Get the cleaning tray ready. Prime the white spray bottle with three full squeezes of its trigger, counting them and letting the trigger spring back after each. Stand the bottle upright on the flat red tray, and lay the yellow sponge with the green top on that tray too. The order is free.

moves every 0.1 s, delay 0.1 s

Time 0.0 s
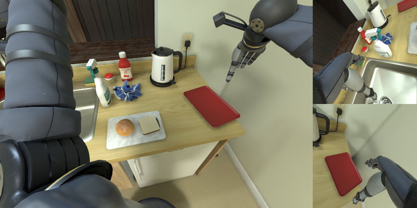C546 R569564354500600500554500584096t515488623i521606624m504606625r487607622l472604602e600537268 L377572361500600500446500416096t515512623i521394624m504394625r487393622l472396602e437512334

hold
R500503500 L500502500
R500510500e500509500 L500509500e500509500
R500518500e500518500 L500518499e500518500
R500523500e501523500 L500524500e500522500
R500524500e501523500 L500525500e500522501
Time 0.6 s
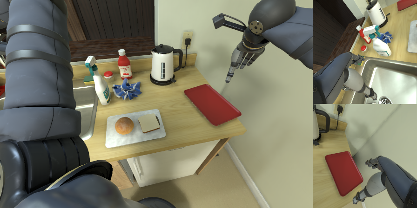C546 R569565354500600500554500584096t515488623i521606624m504606625r487607622l472604602e600536268 L377572360500600500446500416096t515512623i521394624m504394625r487393622l472396602e437511335

R500521500e501520500 L500521500e500521500
R500517499e499518500 L500516500e500519499
R500510499e499514500 L501510499e501515499
hold
L500500500
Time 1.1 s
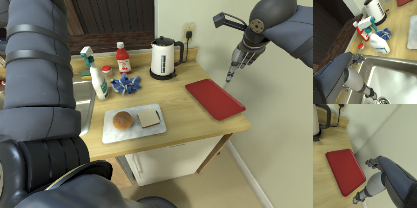C546 R569564354500600500554500584096t515488623i521606624m504606625r487607622l472604602e600537268 L377572360500600500446500416096t515512623i521394624m504394625r487393622l472396602e437512335

hold
hold
hold
hold
Li498500500m500512501r500507501l500501500
Li496500500m500543488r500533498l502518507
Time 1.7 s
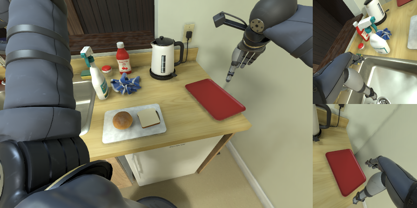C546 R569564354500600500554500584096t515488623i521606624m504606625r487607622l472604602e600537268 L377572361500600500446500416096t515512623i521394624m504396626r487394622l472396602e437513335

Li495500500m501559464r502562474l505549500
Lm502546454r502556453l507563475
Li498500500m502521464r503533451l505546453
Lm501505484r502508471l503518460
Lm501502493l500501479
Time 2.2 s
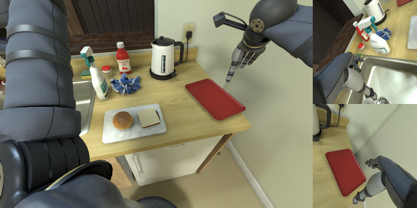C546 R569564354500600500554500584096t515488623i521606624m504606625r487607622l472604602e600537268 L377572361500600500446500416072t515512623i516395624m506456579r490460572l478462567e437513335

Lm500501495l501500496
R500500499 L502500500498500500500t500499500i500501500r500499496l501499496
R500500497 L504499502494500501500t500491503i500509503m500500497r500499496
R501500494 L511499503488498502500t500498501i500502501m500499500l500499498e513502504
R502501491 L521501502482496502500t500495501i499505501e522500504
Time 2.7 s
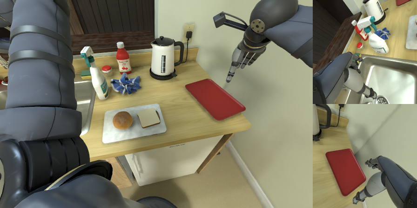C546 R569564353500600500554500584096t515488623i521606624m504606625r487607622l472604602e601537267 L380572361499600490447491415064t515507624i516400626m506457573r490460567l479461559e440513336

R504501488 L531501499478493500500t500487502i500514502m500500499r500500498l500500499e529504506
R505501485 L540501496476489497500t500497500i499500500m500501500r499500500l500501500e532504506
R504500484 L543500496478486494500t500494501i500501500r500500499l500500499e528498501
R502499483 L541500500484483489500t500488501i500506500m500500498r500500498l500500498e517491495
R502498483 L533499504490480485500t500502500i500495499m500500501r500500501l500500501e503487492
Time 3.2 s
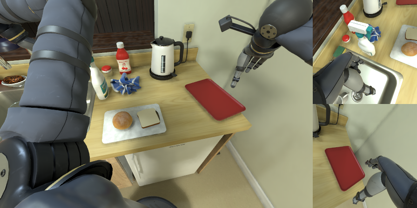C546 R570565346500600500554500584096t515488623i521606624m504606625r487607622l472604602e605538263 L398572359511589456461463416054t515501625i515406627m506457574r490460566l479461559e452514337

R502498483 L521497509495479482500t500507499i500493498r500500501l500500501e486481488
R503499484 L510497514499480480500t500511498m500500502e474485489
R503500484 L502498518503481479500e468494493
R503500484 L495499520506482479500e464499494
R504500484 L491500522507483478500e456496487
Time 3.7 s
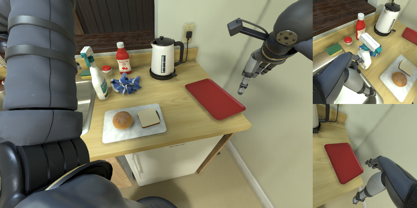C546 R572564337500600500554500584096t515488623i521606624m504606625r487607622l472604602e611538258 L408570366556575465482470406061t515505625i515402625m506457575r490460566l478461559e445507333

R504500484 L490500521508484477500e454498485
R503500483 L490501518509485477500
R503500484 L490503515509485477500
R504501485 L492503513509486476500
R504500485 L495504511509487476500
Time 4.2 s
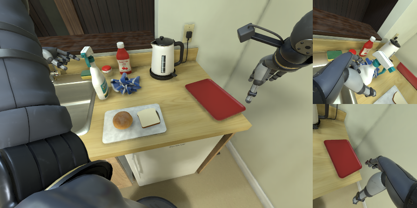C546 R574564328500600500554500584096t515488623i521606624m504606625r487607622l472604602e616539252 L404570378589545496501489401061t515505624i515401625m506457575r490460566l478461560e422509327

R503499486 L498504507509489477500
R502498489 L500503504508491480500
R501499493 L501502501505493486500
R501500496 L501501500503496492500
hold
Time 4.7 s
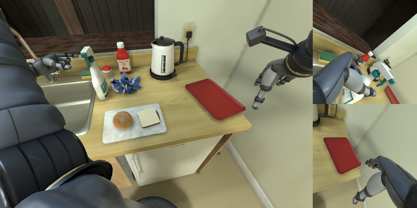C546 R575564322500600500554500584096t515488623i521606624m504606625r487607622l472604602e619539247 L403570382598509516516500401061t515505624i515401625m506457575r490460566l478461560e409515322

R501500500
L500500500500500500500
hold
L503500500t500497501i500503501
L508500500t500489502i500511502m500500498r500500498l500500499
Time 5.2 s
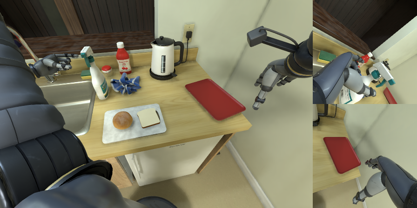C546 R576564322500600500554500584096t515488623i521606624m504606625r487607622l472604602e619539247 L404570382598508517517500401061t515505624i515402625m506457575r490460566l478461560e409515322

L515501499500499500500t500497500i500503500m500500499r499500500l501500500
L523502499t500493501i500506501m500500499r500500499l501500499
L527501500500499500500t500485500i500514500m500500497r500499498l500499498
L527501501t500502499i500498499m500500501r500500501l500500501
L523501502t500495500i500506500m500500499r500500499l500500499
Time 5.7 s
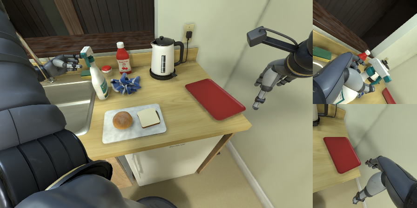C546 R576564322500600500554500584096t515488623i521606624m504606625r487607622l472604602e619539247 L416571382598508518518500402039t515490626i515417627m506457572r490459564l479460558e414510322

L517500502t500510498i500490498m500500502r500500502l500500501
L511500503t500498499i500502499r500500501l500500501
L504500503t500503499i500497499
L500500503t500489500i500510500m500500499r500500499l501500499
Lt500498500i500502500m500500501r500500501l501500500
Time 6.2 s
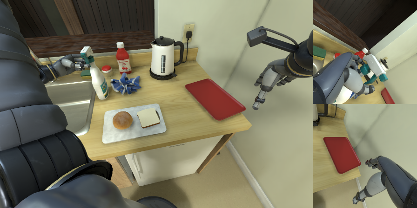C546 R576564322500600500554500584096t515488623i521606624m504606625r487607622l472604602e619539247 L421571384598508518518500402045t515494625i515412626m506457574r490460566l478461559e416509323

L500500501500499500500t500496500i500504500r500500501
L500500500t500495500i500504500m500500501r500500501
L500500501t500483499i501516499m500500497r500500497l500500498
L500500503t501472496i502526496
L500500504t502471495i503526495m500500497
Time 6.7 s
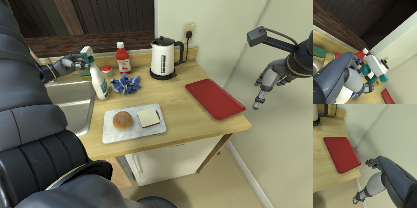C546 R576564322500600500554500584096t515488623i521606624m504606625r487607622l472604602e619539248 L421571384598508519519500402035t514488625i515421626m506457572r490460564l479461558e416509323

Lt504469493i503528493m500500497r500500497l501500497
Lt505471493i503528492m500500497r500500497
Lt505471493i503528492m500500497
Lm500500497r500500497l500500498
Lm500500497l500500498
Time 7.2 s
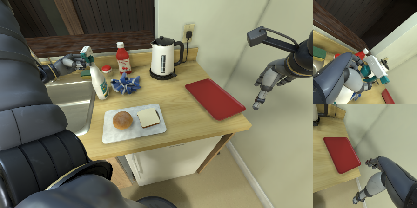C546 R576564322500600500554500584096t515488623i521606624m504606625r487607622l472604602e619539247 L421571385598508519519500402028t513483624i516424625m506457568r490460561l479461555e416509323

hold
Lt506471493m500500497r500499498l500499498
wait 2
Lm500499499r499499498l500499499
L500498499
hold
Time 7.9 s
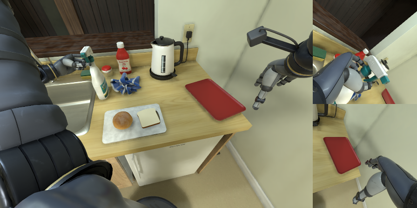C546 R576564322500600500554500584096t515488623i521606624m504606625r487607622l472604602e619539247 L421571385598508519519500402028t513483624i516424625m506456564r490459557l479459552e416509323

Lt507471493m500499499r500498499l500499499
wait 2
L501499497t504484497i500516497
L501499496t500498500i500502500m500500501r500501500
Lt500501500i500499500
L500500498t500502500i501498500
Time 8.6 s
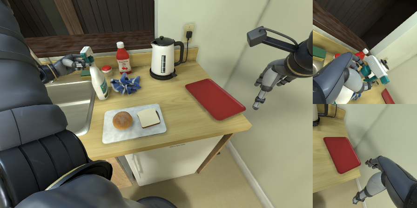C546 R576564322500600500554500584096t515488623i521606624m504606625r487607622l472604602e619539247 L421571384598508519519500402031t513485624i515423625m506455563r490457556l478458550e416509323

L500500499t500499500i501500500
L500501499t500501500i501497500m500501502r500501502l500501502
Lt500509500i500487500m500501505r500501506
L500500500t501498500i499501500m500501511r500501510l501503509
L500500501t502489499i500512499m500501508r500501507l501502507
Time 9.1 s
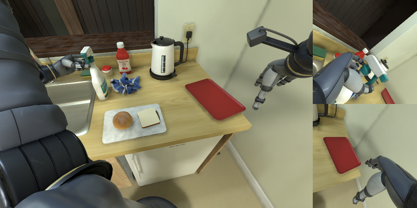C546 R576564322500600500554500584096t515488623i521606624m504606625r487607622l472604602e619539247 L421571383598508519519500402044t514494625i516414626m506456565r490459558l478459552e416508323

L501499502t502476498i501526497m500500502r500500501l501501503
Lt502469495i502529494m500500497r500500497l501499498
L500500501t502475497i502523496
Lt504483498i502516498m500500497r500500497l501499498
Li502515498m500500497r500500497l500500498
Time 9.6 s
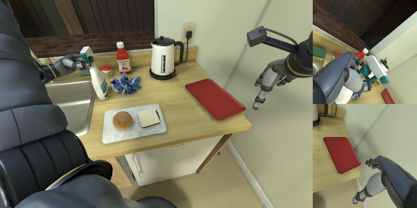C546 R576564322500600500554500584096t515488623i521606624m504606625r487607622l472604602e619539247 L421571384598508519519500402029t513484624i515424625m506456570r490460562l479460556e416509323

L499499500t505477495i502525494m500500497l500500498
L499499502t505474495i502527493m500500497r500499497l500500498
Lt506471494i503530492m500500497l500500498
Lt506471493m500500497r500499498l500499498
hold
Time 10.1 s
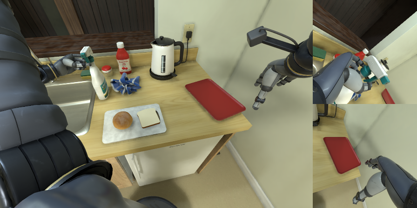C546 R576564322500600500554500584096t515488623i521606624m504606625r487607622l472604602e619539247 L421571385598508519519500402029t513484624i515425625m506456566r490459558l479460553e416509323

Lt506470493m500499498r499499498l500499499
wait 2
L500499498t505477496i502521495
L500499497t502492499i501507499
L500499497t500501500i500499500r500500501
Lt500502500i500498500
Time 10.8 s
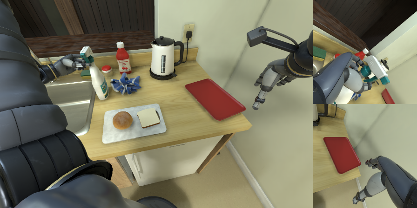C546 R576564322500600500554500584096t515488623i521606624m504606625r487607622l472604602e619539247 L421571384598508519519500402029t513484624i515425625m506455563r490458556l478459551e416509323

L500500497t500501500i500499500
L500500497t499498500i501500500
Lt500505500i500493500m500501505r500502503l501502502
Lt501498500i500499500m500501506r501503504l500502505
L500500501t502495500i500504500m500501510r500501508l500502508
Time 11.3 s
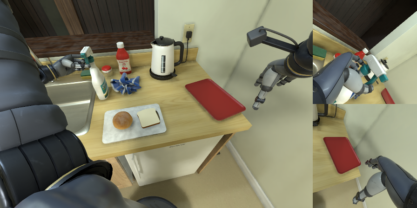C546 R576564322500600500554500584096t515488623i521606624m504606625r487607622l472604602e619539247 L421571383598508519519500402043t513494624i515415626m506456565r490459558l479460553e416508323

L500500503t503484499i501515499m500500505r500500505l500500504
Lt503476497i502523496m500500501r500498500l501499500
Lt502472496i502525495m500500497r500500497
Lt502480498i501517497m500500497r500500497l501499498
Lt504481498i501518497m500500497r500500497l500500498
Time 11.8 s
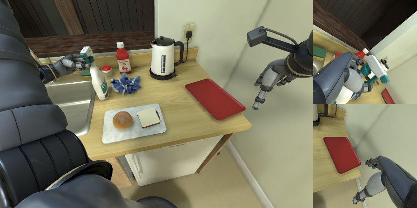C546 R576564322500600500554500584096t515488623i521606624m504606625r487607622l472604602e619539247 L421571384598508519519500402029t513484624i516424625m506457570r490459562l479460556e416509323

L499499500t505476495i502525494m500500497l500500498
L499499501t505474495i502526494m500500497r500500497l500500498
Lt506471493i503529492m500500497r500499497l500499498
Lm500500497l500499498
hold
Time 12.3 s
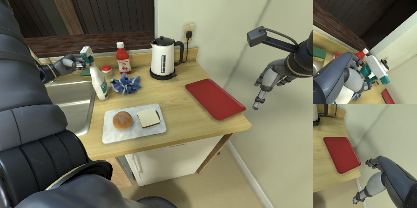C546 R576564322500600500554500584096t515488623i521606624m504606625r487607622l472604602e619539247 L421571385598508519519500402028t512483624i515425625m506456565r490459558l479459553e416509323

Lm500499498r499499499l500499498
hold
hold
Lt507471493r500499499
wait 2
L500499500
L499496500
L499493500
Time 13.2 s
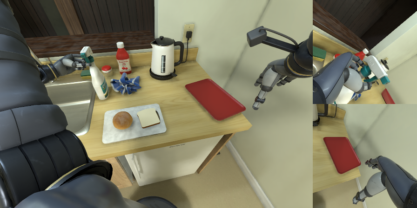C546 R576564322500600500554500584096t515488623i521606624m504606625r487607622l472604602e619539247 L421571385598508519519500402028t512483624i515425625m506455563r490457556l478458551e416509323

L500488499
L501484499
L501485499
L501487499
L500492499
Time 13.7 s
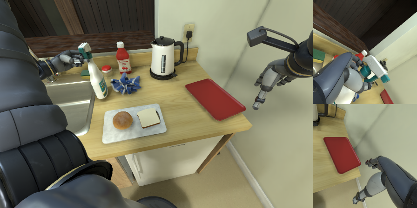C546 R576564322500600500554500584096t515488623i521606624m504606625r487607622l472604602e619539247 L420566385598509519519500402028t513483624i514425625m506455563r490457556l478458551e418505321

hold
hold
hold
hold
hold
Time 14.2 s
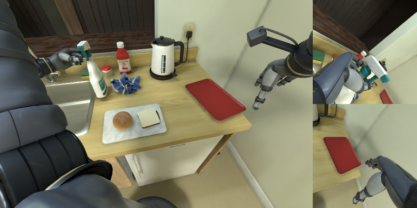C546 R576564322500600500554500584096t515488623i521606624m504606625r487607622l472604602e619539247 L420565385598508519519500402028t513483624i514425625m506455563r490457556l478458551e419505321

L501498498
hold
hold
L503492496
L506487494
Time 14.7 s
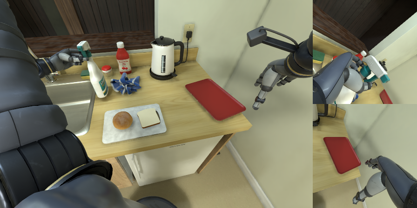C546 R576564322500600500554500584096t515488623i521606624m504606625r487607622l472604602e619539247 L420565385598508519519500402028t513483624i514425625m506455563r490457556l478458551e419505321

L510479491
L514472489501500500500
L521467487
L527465485501501500500
L532465484501503500500e540477490
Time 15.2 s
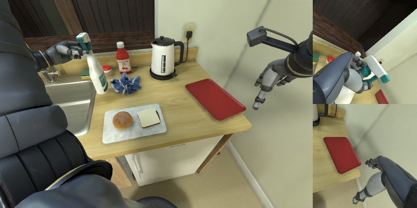C546 R576564322500600500554500584096t515488623i521606624m504606625r487607622l472604602e619539247 L427554380598508519519501402028t513483624i514425625m506455563r490457556l478458551e427495316

L536468484501504500500e543481492
L540474486501505500500
L541477488501506500500
L542481489500506500500
L544485491500506499500
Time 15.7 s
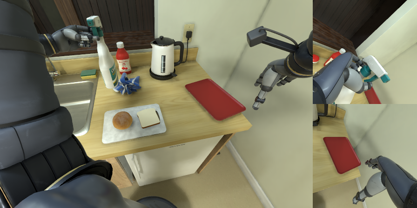C546 R576564322500600500554500584096t515488623i521606624m504606625r487607622l472604602e619539247 L447539373599508512512502401028t513483624i514425625m506455563r490457556l478458551e446484309

L548488493501507499500
L551491495501507500500
L550494496501507501500t504471492i505528493
L547496497501507500500
L547499499500507500500
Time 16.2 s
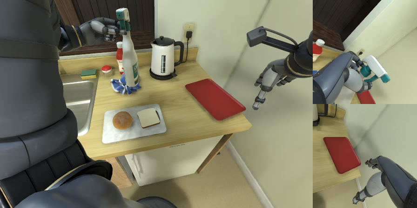C546 R576564322500600500554500584096t515488623i521606624m504606625r487607622l472604602e619539247 L473534370600508500499503400028t513483624i514425625m506455563r490457556l478458551e462480302

L548502500500507500500
L549503500501507500500
L548504499501507500500
L548506499501508500500e515506502
L547508499500508500500e513507505
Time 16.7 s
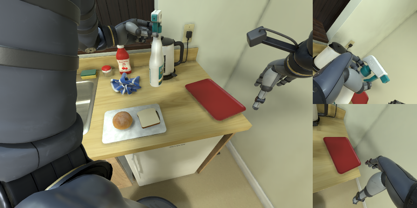C546 R576564322500600500554500584096t515488623i521606624m504606625r487607622l472604602e618539247 L503536370598508484484503401028t512482624i515424625m506455563r490457556l478458551e476483302

L547510500500508500500e513509508
L547511501501508500500e528516508
L548512501501508500500e545525506
L550512499500509500500t506472493e549529503
L549512499500509499500e542530503
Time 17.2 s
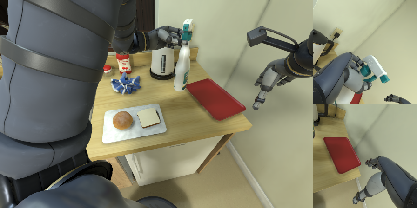C546 R576564322500600500554500584096t515488623i521606624m504606625r487607622l472604602e619539247 L527542370595509470470504405027t512482624i515424625m506455563r490457556l478458551e489490305

L546512501501509499500e534530505
L543515503501510500500e527531508
L541518504500511500500e521532512
L542520505500512499500e516533516
L542519506501513499500e511534519
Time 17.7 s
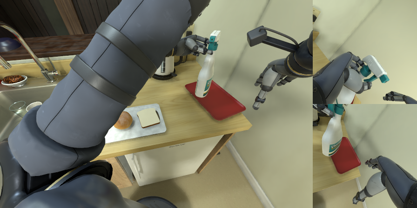C546 R576564322500600500554500584096t515488623i521606624m504606625r487607622l472604602e619539247 L552552371587509452451504413027t513482624i515424625m506455563r490457556l478458551e506507309

L539519507501514500500e506536522
L536518507501514500500
L531517507501512500500
L525516505500510500500
L517513504500507500500t507472493
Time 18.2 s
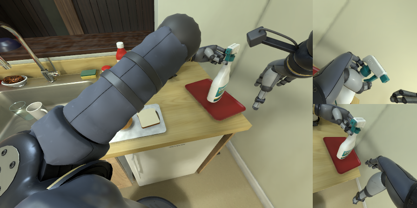C546 R576564322500600500554500584096t515488623i521606624m504606625r487607622l472604602e618539247 L574565374569509429428505431027t512482624i515425625m506455563r490457556l478458551e509532323

L510510502501504500500
L504506502
L501504501
L500502500
hold
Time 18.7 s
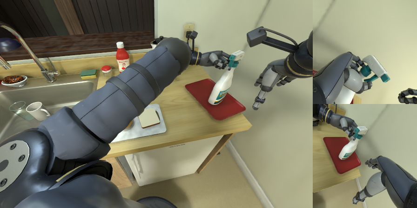C546 R576564322500600500554500584096t515488623i521606624m504606625r487607622l472604602e618539247 L579570375565509425424505435027t513482624i515425625m506455563r490457556l478458551e508539326

L499500500
hold
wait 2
L499501498t503485497i501515497
L498501497t499500500i499500500
Lt500501500i500498500
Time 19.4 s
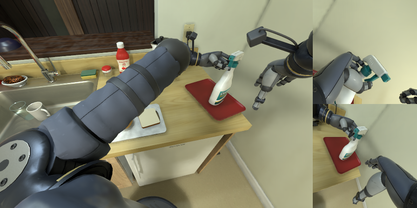C546 R576564322500600500554500584096t515488623i521606624m504606625r487607622l472604602e619539247 L579571375565509425424505435028t515483624i516425625m506455563r490457556l478458551e508539326

L499500499t500501500i500497500
Lt500498500i501500500
L499501500t499502500i501497500m500501503r500501502l500501501
L496501503t498509500i500487500m500500506r500503503l501503503
L492501508t499519499i500476498m500500506r500502506l500501504
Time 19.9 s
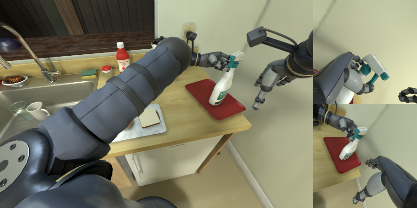C546 R576564322500600500554500584096t515488623i521606624m504606625r487607622l472604602e619539247 L578571374565509425424505435041t516492624i516418626m506456563r490458556l478458551e508538326

L487500516t500524496i500480498m500500506r500501504l500501503
L483500520t501515497i500488497m500500505r500500503l500499504
L485501517t501504499i500497499m500501505r500500502l501501505
L490500511t500498501m500500503r500500502
L496500505r500500502
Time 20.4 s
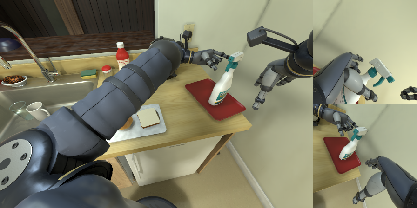C546 R576564322500600500554500584096t515488623i521606624m504606625r487607622l472604602e619539247 L571571381565509425424505435075t515515622i516394623m506456573r490460562l478460557e502542331

L499499501r500500502
Lr500500502
Lr500500502
hold
hold
L500500500
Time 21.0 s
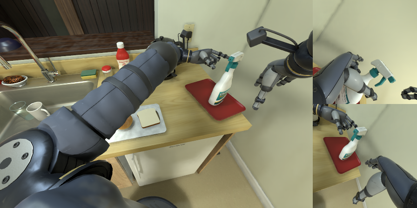C546 R576564322500600500554500584096t515488623i521606624m504606625r487607622l472604602e619539247 L570571383565509425424505435073t515513623i516394624m506456574r490460566l479461559e501543333

L500500501
hold
hold
hold
hold
L493497502t500498501i500506502
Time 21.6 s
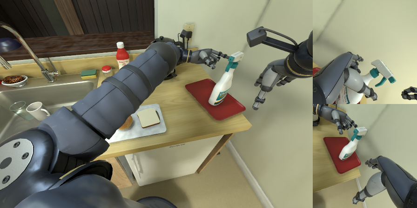C546 R576564322500600500554500584096t515488623i521606624m504606625r487607622l472604602e619539247 L570571383565509425424505435073t515513623i516394624m506456574r490460566l479461559e501544333

L484494504499499502500t500493502i500512503m500500499r500500499l500500499
L472491504498495507500t500497501i500507502m500500501r500500501l500500501e495468496
L462489503498491512500t500494501m500500501r500500501l500500501e494451491
L456485502497488517500t500489502i500507501m500500499r500500499l500500499e491444485
L453482501496487521500t500497500i500500499m500500499r500500499l500500499e487443482
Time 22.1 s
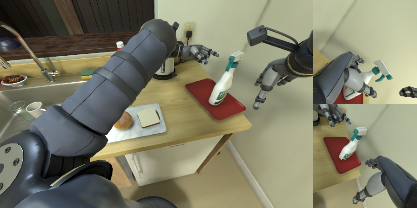C546 R576564322500600500554500584096t515488623i521606624m504606625r487607622l472604602e618539247 L557567385571516432432493427062t515506625i516402626m506456575r490460567l479461560e499531331

L450483501496487522500t500495501i500505501e482446481
L448484501497488521500t500488501i500511501m500500497r500499498l500500498e477451482
L447487499497489519500t500502499i500497499m500500501r500500501l500500501e479460482
L447488498497490518500e483469482
L448488499497491517500e488477484
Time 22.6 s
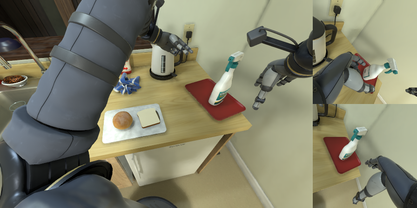C546 R576564322500600500554500584096t515488623i521606624m504606625r487607622l472604602e619539247 L529560386576538447458466416050t515497626i516409627m506456573r490460565l479461559e489503321

L449488501498492516500e492484488
L448490504498493515500
L445493506498493515500
L445495507498494514500
L446495507498494514500
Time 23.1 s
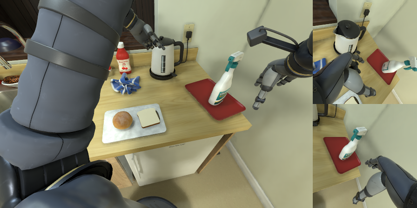C546 R576564322500600500554500584096t515488623i521606624m504606625r487607622l472604602e619539247 L500555387570557456483454413060t515504624i516402625m506456574r490460566l478461560e484494315

L447496508499495513500
L449498508499495512500e486501508
L448500509499495512500e484502510
L448500509500496512500e485504511
L448502510500496512500e484507513
